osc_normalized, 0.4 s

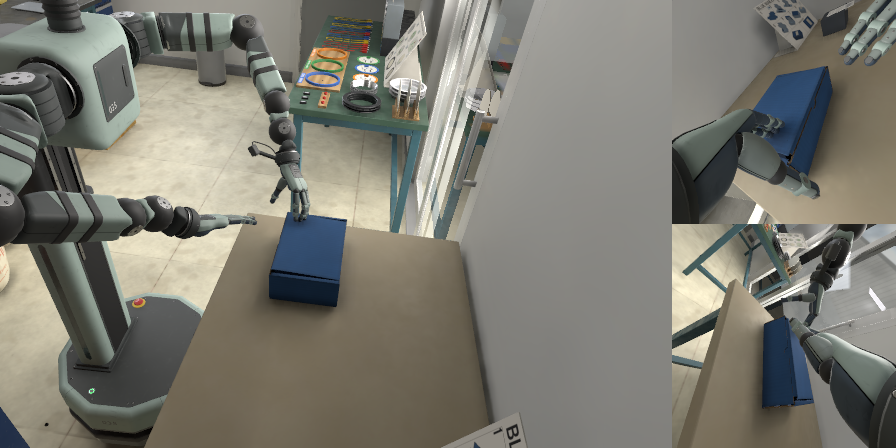R 394 -177 930, 32 2 -95, 56 80 21, 26, tips 47 87 63, 22 121 81, 3 130 84, -15 121 82. L 508 -1 922, -22 -26 -94, -76 65 -1, 81, tips 12 10 103, 18 -88 104, 3 -89 105, -10 -90 102. Base. Camera 633 -925 1628, 1 78 -62, 99 6 9

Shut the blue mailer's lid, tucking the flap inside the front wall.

[0.000, 0.000, 0.000, 0.000, 0.000, 0.000, 0.37, 0.000, 0.000, 0.000, 0.000, 0.000, 0.000, 0.000, 0.000, 0.000, 0.000, 0.000, 0.000, -0.003, 0.000, -0.048, 0.000, 0.000, 0.000, -0.99, 0.000, 0.000, 0.000, 0.000, 0.000, 0.000, 0.002, -0.009, -0.001, 0.000, 0.000, 0.000, 0.000, 0.000, 0.000]
